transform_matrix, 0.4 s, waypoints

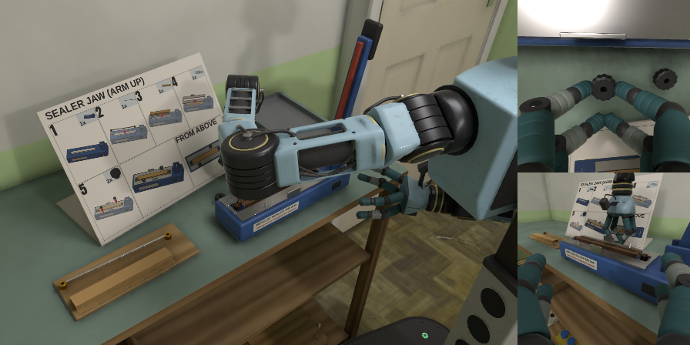R 206 196 92, 56 83 -2, 83 -56 1, 112, tips 19 -66 131, 19 66 131, -19 66 131, -19 -66 131. L 411 407 48, 0 0 -100, -27 96 0, 18, tips 18 17 130, 19 -17 131, -19 -4 126, -19 7 127. Base. Camera -430 750 757, 71 -33 -62, -39 -92 4
right matrix: 0.004 0.831 0.557 0.206 0.016 -0.557 0.831 0.196 1.000 0.006 -0.016 0.092; gripper: 0.112; thumb: 0.019 -0.066 0.131; index: 0.019 0.066 0.131; middle: -0.019 0.066 0.131; ring: -0.019 -0.066 0.131
left matrix: -0.964 -0.267 -0.001 0.411 -0.267 0.964 0.002 0.407 0.001 0.002 -1.000 0.048; gripper: 0.018; thumb: 0.018 0.017 0.130; index: 0.019 -0.017 0.131; middle: -0.019 -0.004 0.126; ring: -0.019 0.007 0.127
base: 0.000 0.000 0.000

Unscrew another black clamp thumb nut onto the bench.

right matrix: 0.002 0.831 0.557 0.206 0.016 -0.557 0.831 0.196 1.000 0.007 -0.015 0.092
left matrix: -0.964 -0.267 0.002 0.412 -0.267 0.964 0.003 0.407 -0.003 0.003 -1.000 0.028; gripper: 0.003; thumb: 0.019 0.002 0.124; index: 0.019 0.007 0.120; middle: -0.019 0.007 0.120; ring: -0.019 -0.005 0.122
